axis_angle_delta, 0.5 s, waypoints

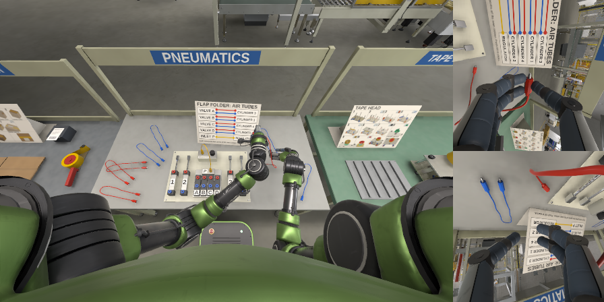R 542 -283 164, 64 34 -69, -42 91 5, 27, tips 0 -22 146, 12 22 147, -12 21 147. L 541 -140 335, 79 -7 -61, 60 -12 79, 8, tips 0 12 145, 12 -12 146, -12 -13 146. Base. Head 0 60. Camera 99 -1 937, 50 0 -87, 0 -100 0

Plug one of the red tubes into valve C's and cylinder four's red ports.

right position: -3.3 4.5 -1.5; rotation: -0.34 -0.49 0.80 5.4; gripper: 2.7; thumb: 0.0 0.0 0.0; index: 0.0 0.0 0.0; middle: 0.0 0.0 0.0
left position: 0.7 1.0 12.5; rotation: -0.17 -0.93 0.32 18.8; gripper: 0.0; thumb: 0.0 -1.6 -0.7; index: 0.0 1.3 -0.5; middle: 0.0 1.2 -0.5
base: 0.0 0.0 0.0
